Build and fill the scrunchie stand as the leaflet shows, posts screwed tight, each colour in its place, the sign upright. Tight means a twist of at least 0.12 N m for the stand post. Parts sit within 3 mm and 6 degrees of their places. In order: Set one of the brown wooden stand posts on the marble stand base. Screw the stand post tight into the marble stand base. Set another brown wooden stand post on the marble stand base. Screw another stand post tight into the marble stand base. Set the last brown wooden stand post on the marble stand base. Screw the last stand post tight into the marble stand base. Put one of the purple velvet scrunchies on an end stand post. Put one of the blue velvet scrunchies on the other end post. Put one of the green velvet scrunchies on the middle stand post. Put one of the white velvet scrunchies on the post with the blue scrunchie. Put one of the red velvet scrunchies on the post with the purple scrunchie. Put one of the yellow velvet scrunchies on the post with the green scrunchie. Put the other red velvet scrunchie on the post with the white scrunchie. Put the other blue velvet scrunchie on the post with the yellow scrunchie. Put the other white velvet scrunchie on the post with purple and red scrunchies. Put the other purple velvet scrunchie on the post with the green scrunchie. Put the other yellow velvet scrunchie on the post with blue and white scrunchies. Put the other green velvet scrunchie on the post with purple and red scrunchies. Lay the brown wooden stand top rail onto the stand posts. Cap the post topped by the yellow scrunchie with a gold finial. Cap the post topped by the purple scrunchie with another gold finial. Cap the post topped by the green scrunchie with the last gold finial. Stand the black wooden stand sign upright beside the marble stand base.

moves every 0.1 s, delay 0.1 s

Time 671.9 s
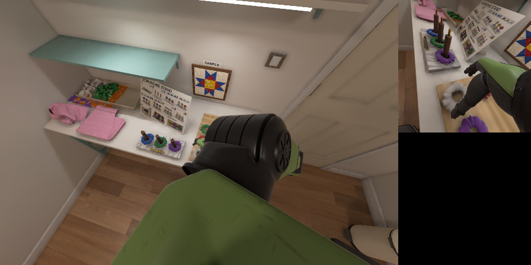C560 R499700329481598489450500586096t515488623i524605625m506606625r490540566e574611285 E442560

hold
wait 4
R499505499
R499510499500501500500
R500514500
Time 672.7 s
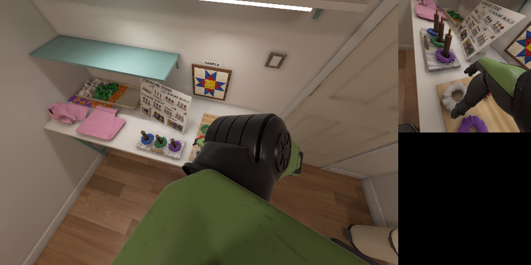C560 R499701329481598490450500586096t515488623i524605625m506606625r490540566e573612284 E442560

R500517500500501500500
R500519500500501500500
R500519500
R501516500500501500500
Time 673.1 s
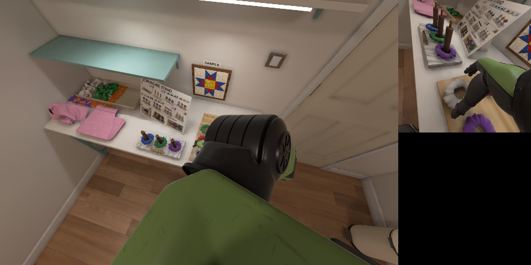C560 R499708329481598490451500587096t515488623i524605625m506606625r490540566e568616281 E442560

R500512500
R500507500
hold
hold
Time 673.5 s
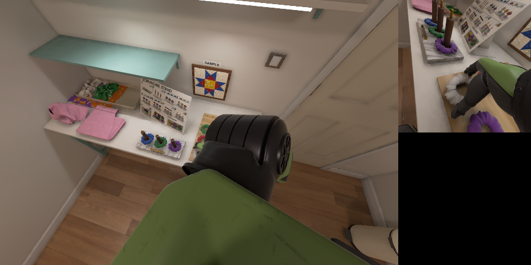C560 R499713329481598490452500588096t515488623i524605625m506606625r490540566e566618281 E442560

hold
Rt500510501i500492501m500492500
Ri500488501m500488500
Ri500489500m500488500
Rt499506500i500497500m500495500
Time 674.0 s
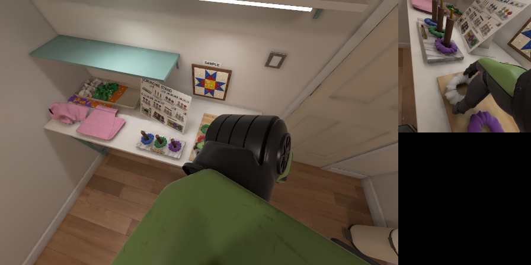C560 R499713329481598490452500588084t515497624i524595625m506596625r490540566e566618281 E442560

Rt500504501m500501500
Rt500508501i500498501m500499500r500500499
Rt501511501i499494501m500496500r500500497
Rt501512501i499492501m500494500
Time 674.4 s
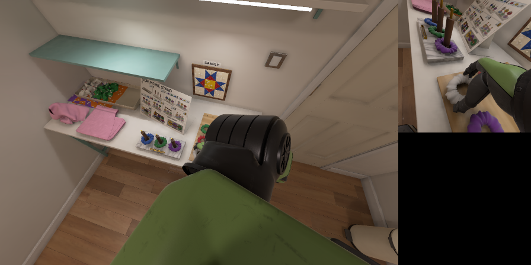C560 R499713329481598490452500588081t515500624i524596626m506595625r490540565e566618281 E442560

Rr500500497
Rt500511501i499491501m500494500r500500497
hold
Rt500512501m500495500r500500497
